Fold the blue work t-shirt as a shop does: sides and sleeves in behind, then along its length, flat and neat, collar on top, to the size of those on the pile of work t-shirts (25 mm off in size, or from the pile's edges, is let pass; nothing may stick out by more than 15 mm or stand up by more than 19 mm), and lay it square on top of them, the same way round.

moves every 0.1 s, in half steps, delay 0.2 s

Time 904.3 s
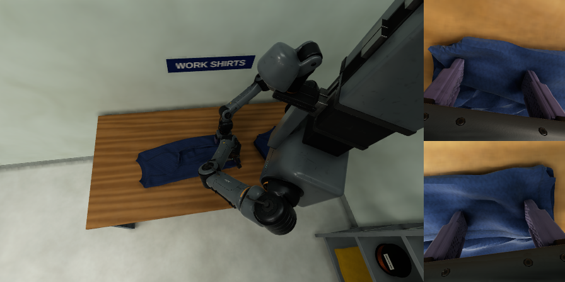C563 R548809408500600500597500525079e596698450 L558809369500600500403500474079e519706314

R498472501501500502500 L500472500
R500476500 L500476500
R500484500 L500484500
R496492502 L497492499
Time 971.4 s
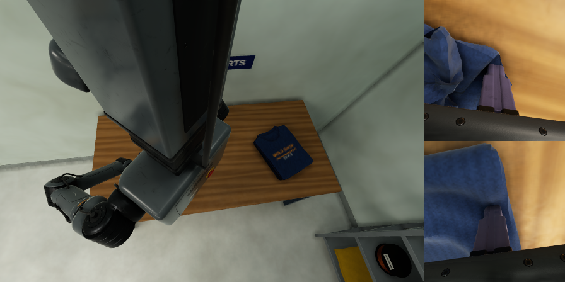C563 R477810338500600500525500403000e488713410 L423812330500600500403500475000e380694292

R510502504
R513502505
R515502505
R515502505
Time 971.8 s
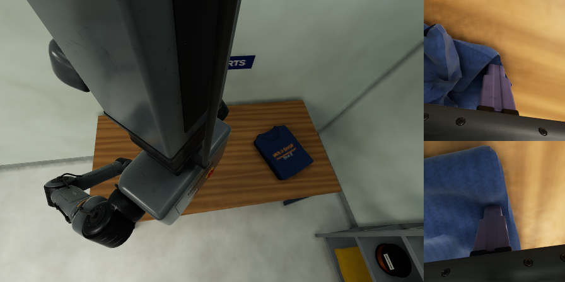C563 R479810338500600500525500403000e489713411 L423812330500600500403500475000e380694292

R515502505
R515502505
R517502504
R517502504
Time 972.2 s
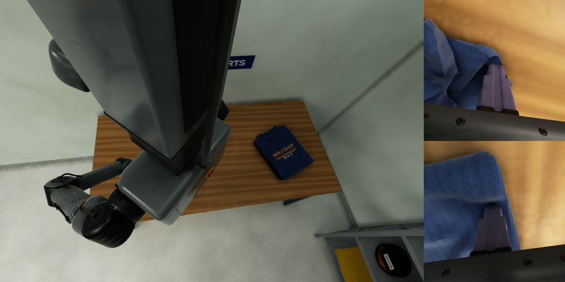C563 R481810339500600500525500403000e491713412 L423812330500600500403500475000e380694292

R515502505
R513502505
R513502505
R512502504
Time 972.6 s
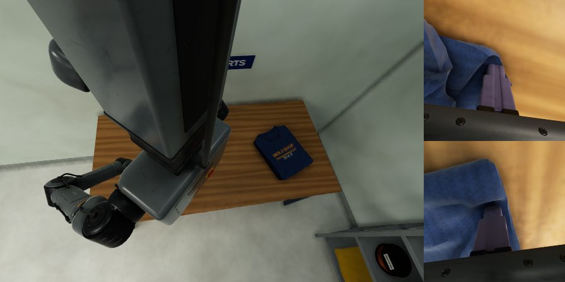C563 R484810340500600500525500403000e492712414 L423812330500600500403500475000e380694292

R510502503
R508502503
hold
hold
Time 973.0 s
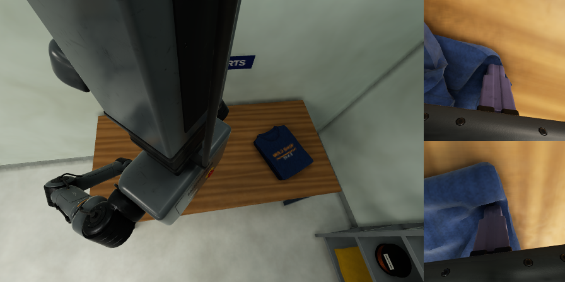C563 R485810341500600500525500403000e493712414 L423812330500600500403500475000e380694292

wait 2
R504502500
hold
R504496500 L499502498
R504484500e496498502 L499492498
R504476500 L500484500
R500472500 L498476501
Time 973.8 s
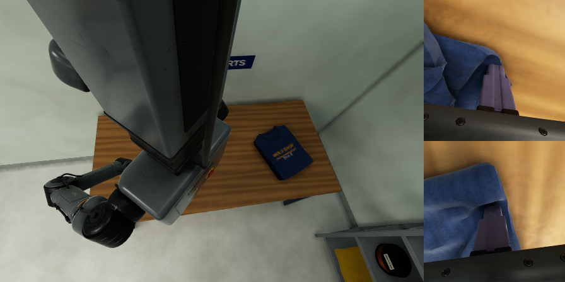C563 R486809341500600500525500403000e493712415 L423811330500600500403500475000e380693291

R503470501501500497500 L497474499
R502472499 L497474499
R500476500 L497478499
R499480503 L499480503
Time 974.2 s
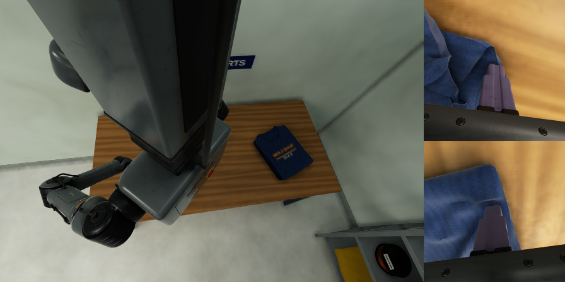C563 R486802341501600500525500403000e494712415 L422806330500600500403500475000e377691290

R499484507 L493482505
R495486513 L491484510
R489488522e496482517 L488486518
R489488531e498476522 L485486526
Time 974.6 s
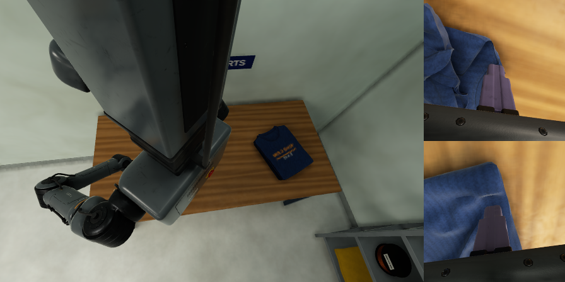C563 R485798342501600500525500403000e494711416 L421802331500600500403500475000e376688290

R485488537e505474528 L481486532
R483490542e509472533 L481488538
R479490550e513468536 L483490542
R478492552e514466535 L483490544
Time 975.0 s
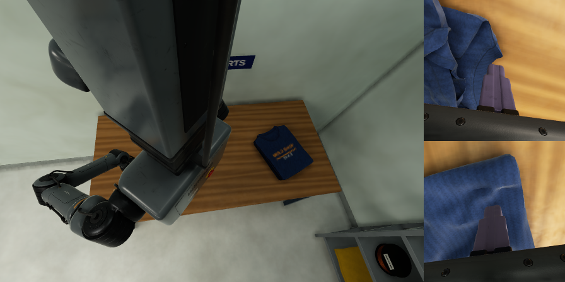C563 R482796350501600500525500403000e495705422 L417799338500600500403500475000e376686293

R478494552e516466534 L484494541
R478494552e517466532 L488498539
R479496550 L491498542
R480498547 L493500546
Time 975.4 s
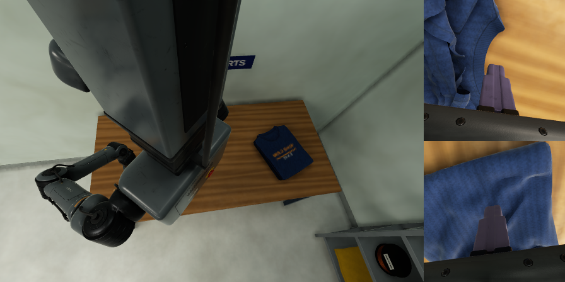C563 R477794361501600500525500403000e498698429 L414797347500600500403500475000e378684298

R480500545 L493504546500498500500e520498533
R481500544 L493504546
R481502544 L494504548
R480502545 L495506545
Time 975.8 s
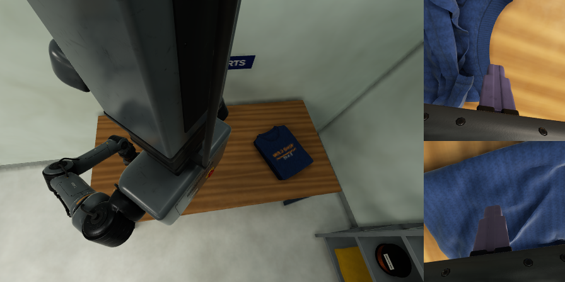C563 R473794371501600500525500403000e502692434 L412798357500600500403500474000e382684306

R481502543 L496506543
R481504543 L494506537
R482504540 L495508530
R483504537e504484509 L498510522
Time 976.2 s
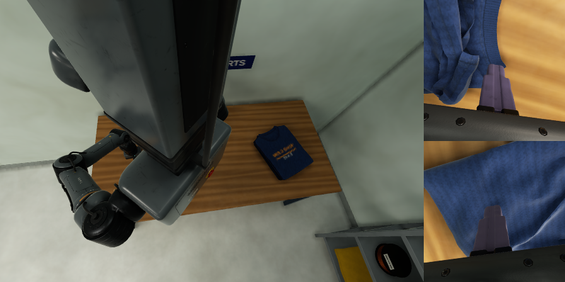C563 R469795381501600500525500403000e504689436 L411799367500600500403500474000e388686312

R486504534e501486508 L500510515
R487506531e502490506 L500512506
R488506524 L501516502
R489506522 L502522499
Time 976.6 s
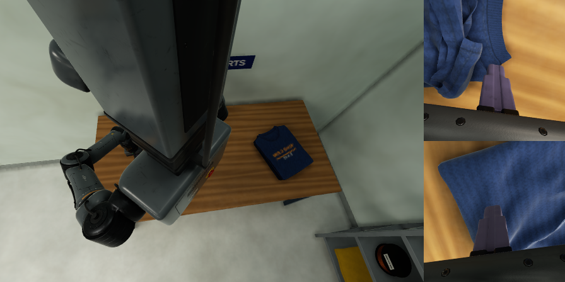C563 R465796389501600500525500403000e505686438 L411801370500600500403500474000e391687314

R493510520 L502526499
R493516516 L500526500
R495520513 L500524500
R495522509 L502524499
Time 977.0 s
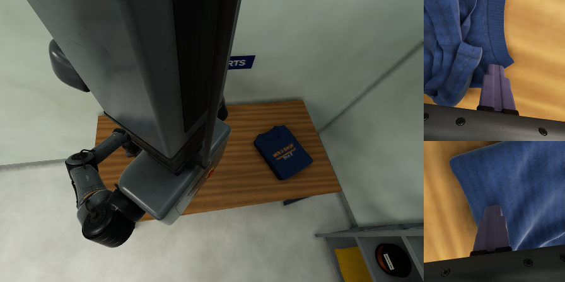C563 R463798393501600500525500403000e505686438 L411807370500600500403500474000e394690315

R499518507 L503518501
L500508500
hold
hold
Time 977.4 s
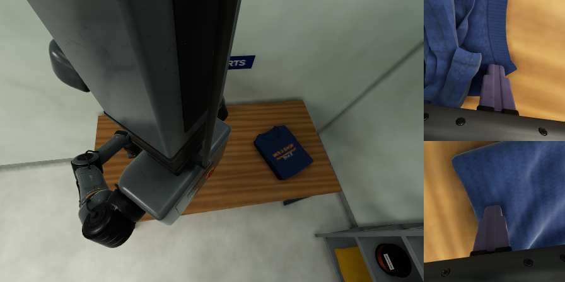C563 R463802395501600500525500403000e505687437 L411810370500600500403500474000e397693315

hold
hold
L500502500
L500506500
L500508500
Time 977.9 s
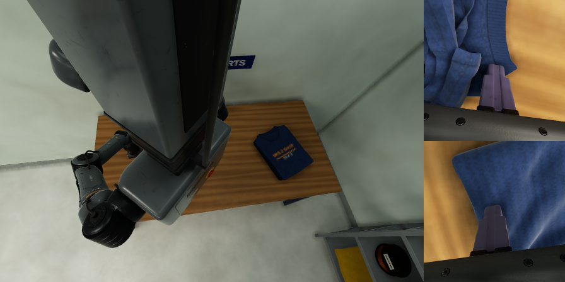C563 R463802395501600500525500403000e505687437 L411810370500600500403500474000e397693315

L500508500
L500508500
L500508500
L500508500
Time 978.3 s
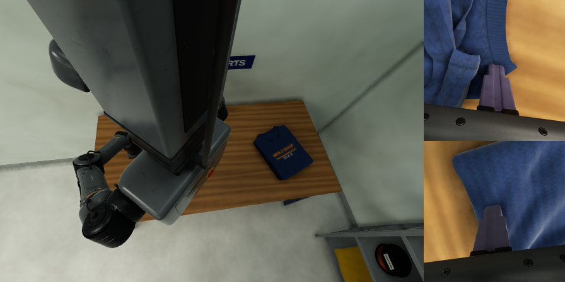C563 R463801395501600500525500403000e505687437 L411812370500600500403500474000e398694316

L500510500
L502508499
hold
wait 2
L500506500
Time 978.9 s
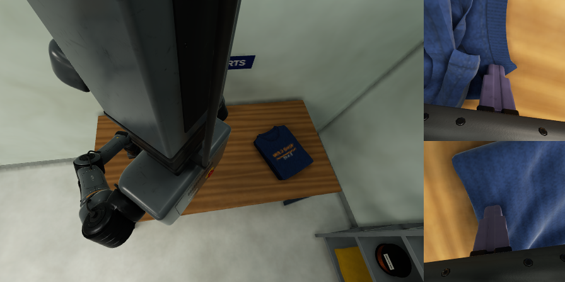C563 R463802395501600500525500403000e505687437 L411812370500600500403500474000e398694316

hold
hold
L500508500
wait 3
L502506499
hold
hold
R500504500
R500508500
R500512500
R500514500
R500516500
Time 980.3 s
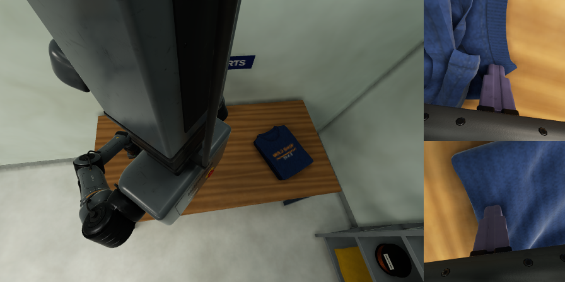C563 R462803395501600500525500403000e505688437 L411812370500600500403500474000e398694316

R500516500499500503500
R501516502
R503516501
R500516500
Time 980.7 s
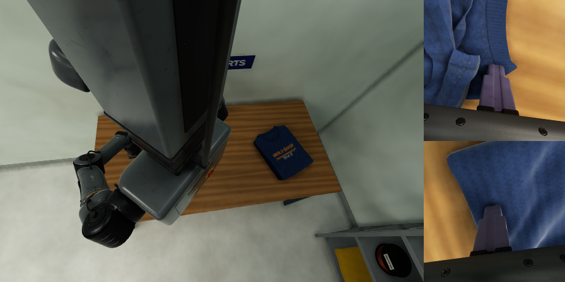C563 R462806395500600500525500403000e505689436 L411812370500600500403500474000e398694316

R500514500
R500512500
R500510500
L500508500
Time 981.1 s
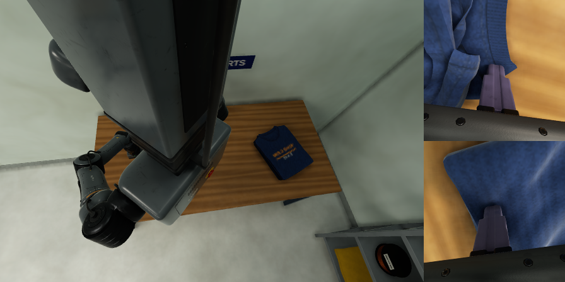C563 R462809395500600500525500403000e504691435 L411812370500600500403500474000e398694316

hold
hold
R504502500
R507502501
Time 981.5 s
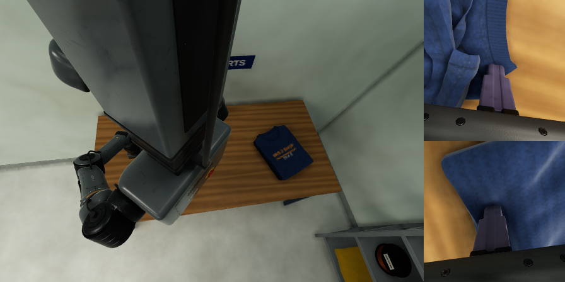C563 R462810395500600500525500403000e504691435 L411812370500600500403500474000e398694316

R510502503
R512502504
R514502503
R514502503e504494505
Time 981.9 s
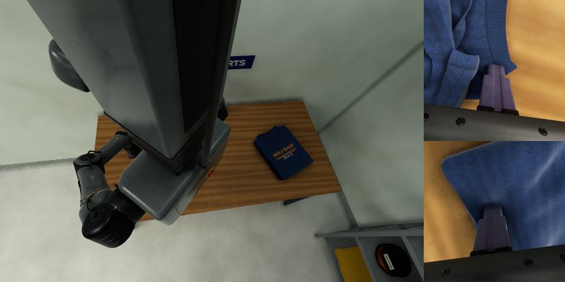C563 R463810395500600500525500403000e505691435 L411812370500600500403500474000e398694316

R515502505
R515502505
R519502503
R519502503
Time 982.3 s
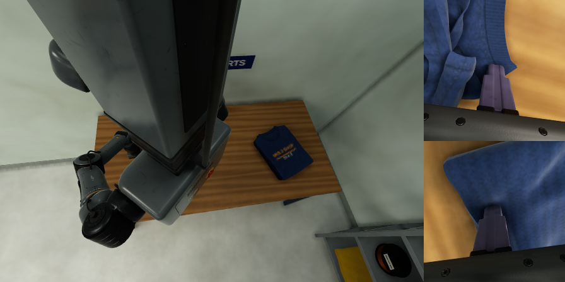C563 R465810396499600500525500403000e507690436 L411812370500600500403500474000e398694316

R517502504
R515502505
R515502505 L502506499
R514502503
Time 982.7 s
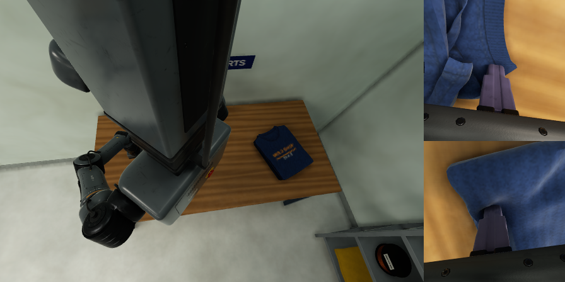C563 R468810396499600500525500403000e509690436 L411812370500600500403500474000e398694316

R513502501 L500508500
R513502501
hold
hold
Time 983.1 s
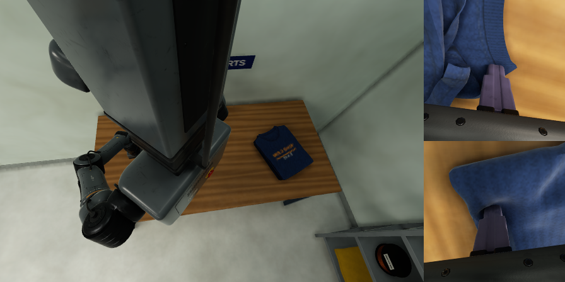C563 R470810397499600500525500403000e510689437 L411812370500600500403500474000e398694316

hold
hold
hold
hold
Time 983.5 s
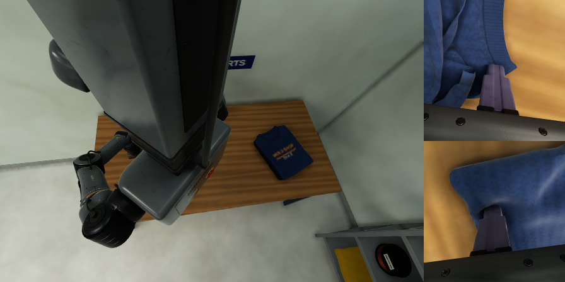C563 R470810397500600500525500403000e511689437 L411812370500600500403500474000e398694316

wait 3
R505492502 L500500500
R505480502 L500490500
R502474504 L500482500
R498472501 L498476501
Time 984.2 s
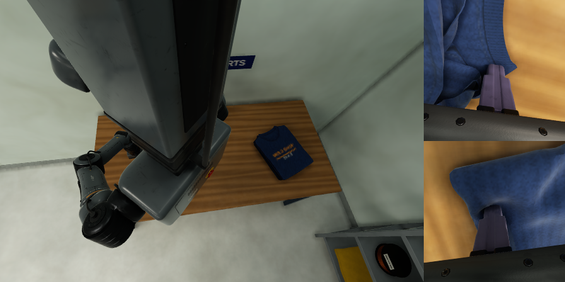C563 R471809397500600500525500403000e512688438 L411812370500600500403500474000e397694315

R500470500 L497474499
R502472499500500500514 L499474498500502500500
R502476499500500500506 L500472500
R502478495499500498516e498486505 L498472501
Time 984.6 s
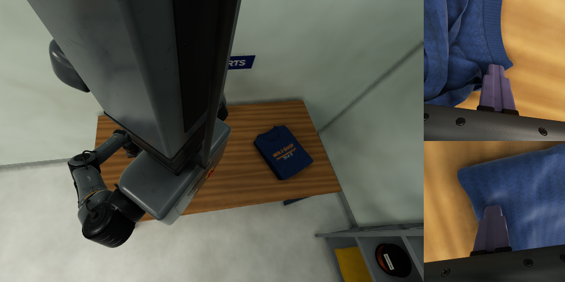C563 R471802397500600500525500403000e514685439 L411806370500600500403500474000e394690314

R505480485e495490504 L500472500
R506482474500500500535e496498502 L500472500
R511484463 L505474502
R512484456500500500540 L510474504
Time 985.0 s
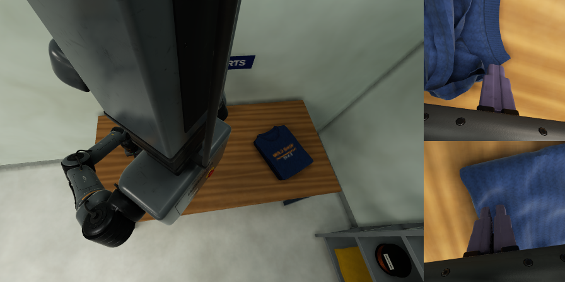C563 R472798395500600500525500403005e513683440 L411800370500600500403500475000e390687313

R511488454500500500534 L518472506
R511492454500500500530 L523474510e502484510
R509496458 L529480512e508488514
R508500462500500500510 L529486514e512496514
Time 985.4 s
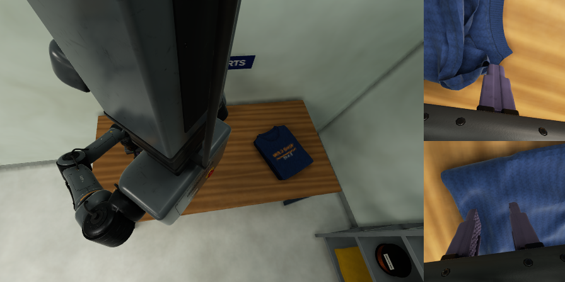C563 R474794385500600500525500403055e511686439 L414794371500600500403500475000e390684315

R510502466 L529492512e514500514
R510504466500500500507 L528498510e515504511
R508506467 L525500509e515504511
R507508469500500500504 L525500509e515504511
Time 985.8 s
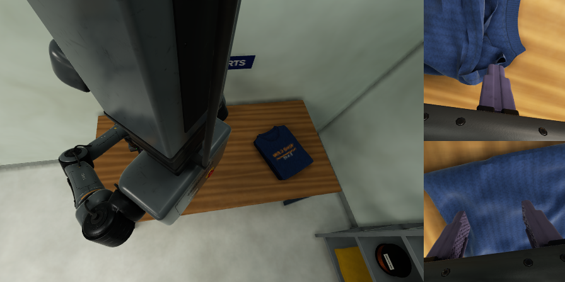C563 R476794377500600500525500403079e509689437 L420791374500600500403500475000e392684318

R506510474 L521500509e513500510
R506510474500500500503 L523500510
R505510476 L521500509
R503510481 L518502506
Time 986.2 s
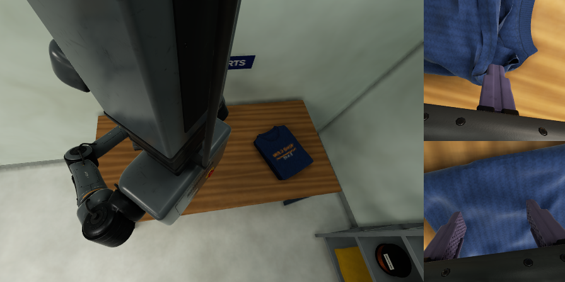C563 R478796371500600500525500403086e506693434 L425791376500600500403500475000e396684320

R503506490 L510502503
L503500501
R500500500
hold
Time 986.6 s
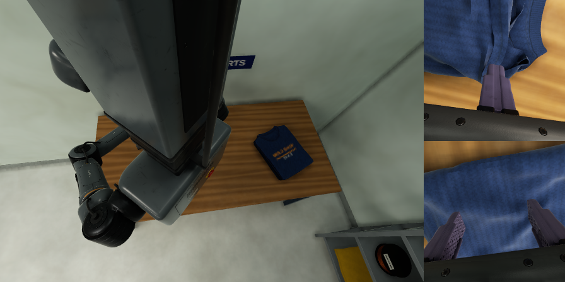C563 R479798367500600500525500403086e505695432 L428791377500600500403500475000e398685321

hold
R500506500
R500514500
R500520500
R500522500
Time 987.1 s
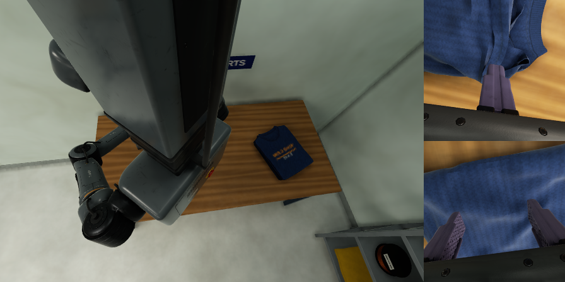C563 R479799367500600500525500403086e505696432 L428791377500600500403500475000e398685322

R500522500
R502522499
R502524499e491506493
R500522500e489506494
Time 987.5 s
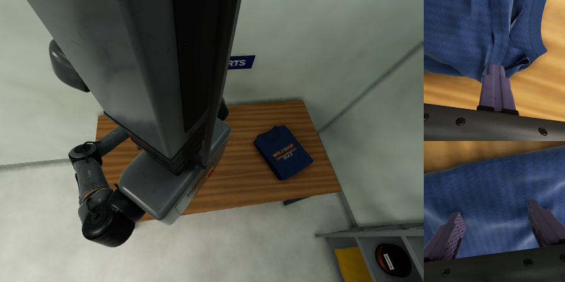C563 R479804367500600500525500403086e505698431 L428791377500600500403500475000e398685322

R496518502e495506493
R500516500
hold
R500502500
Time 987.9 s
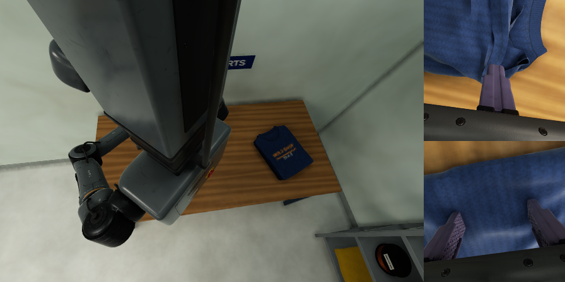C563 R479808367500600500525500403086e504699430 L428791377500600500403500475000e398685321

R500500500
hold
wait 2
R500504500
R500506500
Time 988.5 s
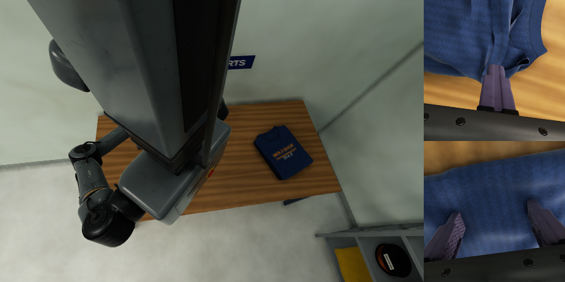C563 R479809367500600500525500403086e504699430 L428791377500600500403500475000e398685321

R500508500
R500510500
R500510500
R502508499
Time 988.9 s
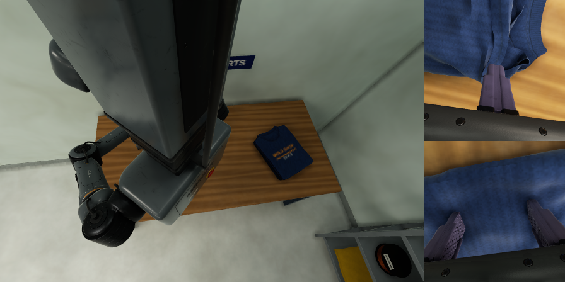C563 R479810367500600500525500403086e504700429 L428791377500600500403500475000e398685321

R502508499
hold
hold
R501506502
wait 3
L507502501
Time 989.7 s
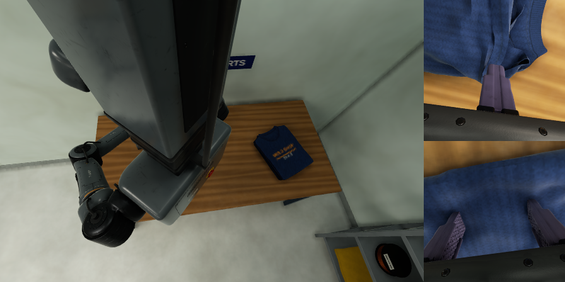C563 R479811367500600500525500403086e504700429 L428791377500600500403500475000e398685321

L512502504
L517504504
R500508500 L517504504
L519506503
L517506504
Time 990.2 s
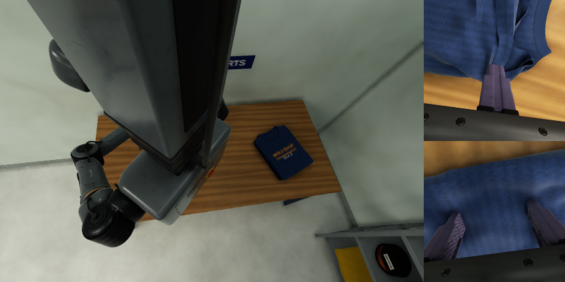C563 R479811367500600500525500403086e504700429 L431792378500600500403500475000e400686323

L517508504
L517510504
L514510503
L510510503
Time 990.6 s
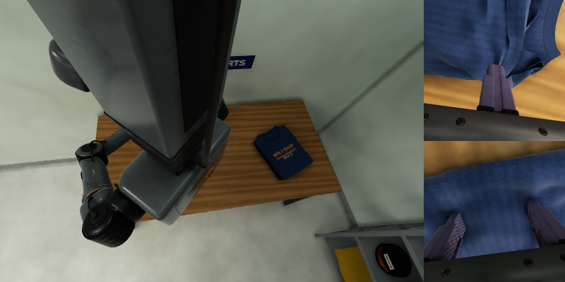C563 R479811367500600500525500403086e504700429 L435793379500600500403500475000e403687324

L507512501
L504516500
L502520499
L499522498
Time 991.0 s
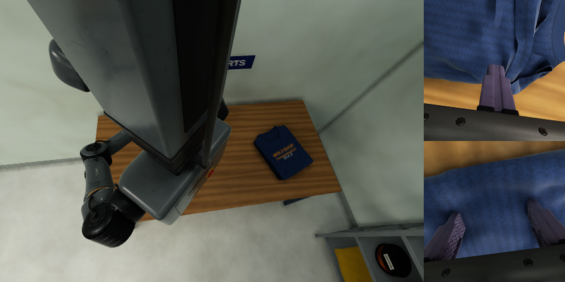C563 R479811367500600500525500403086e504700429 L437796380500600500403500475000e406689325

L498524496
L499526498
L499524498
L497520497
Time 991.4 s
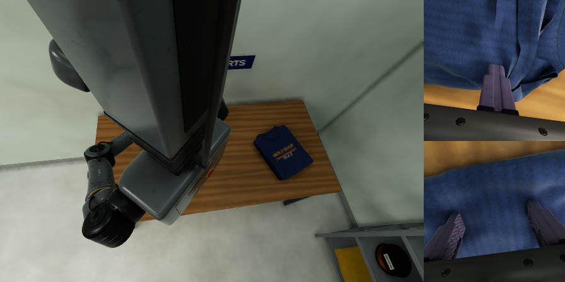C563 R479811367500600500525500403086e504700429 L437801379500600500403500475000e409692325

L490516496
L481512495e492512486
L475508491
L473506492
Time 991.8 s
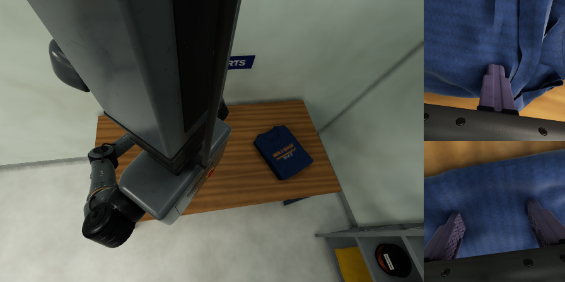C563 R479811367500600500525500403086e504700429 L435805379500600500403500475000e409694323

L474502494
L474502494
L473502492
L473500492
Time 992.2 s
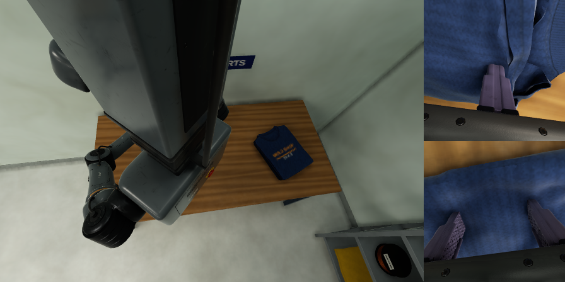C563 R479811367500600500525500403086e504700429 L430806377500600500403500475000e406695321

L473500492
L472500494
L474500494
L475500493
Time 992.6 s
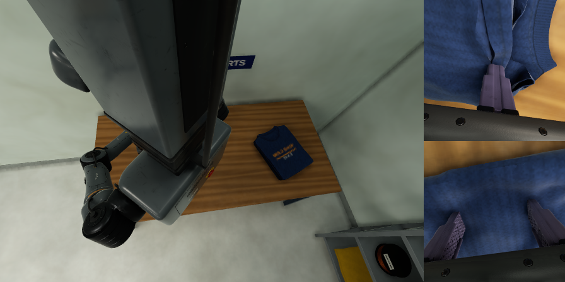C563 R479811367500600500525500403086e504700429 L424807376500600500403500475000e402694319

L473502492
L471504492
L474504494
L474504494
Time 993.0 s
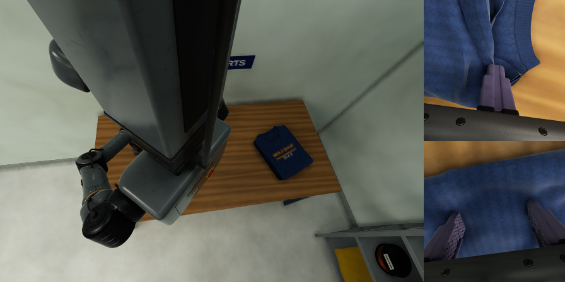C563 R479811367500600500525500403086e504700429 L418807374500600500403500475000e399694317

L475502493
L477502492
L480498493
L480492493
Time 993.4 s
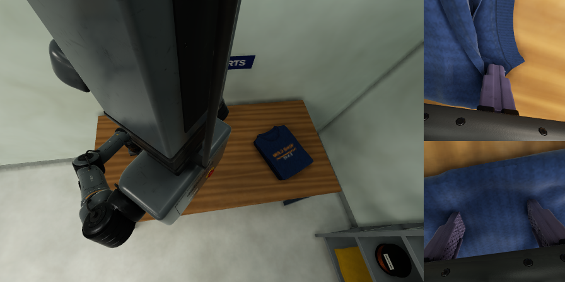C563 R479811367500600500525500403086e504700429 L412807373500600500403500475000e397693315

L484484493
L489478494e480484493
L495480493e482484494
L500482494e485486495
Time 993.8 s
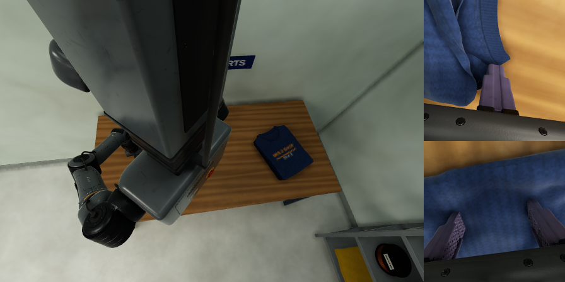C563 R479811367500600500525500403086e504700429 L409805371500600500403500475000e393691313

L502482495e487488495
L502484495e489490494
L502484495
L504484494
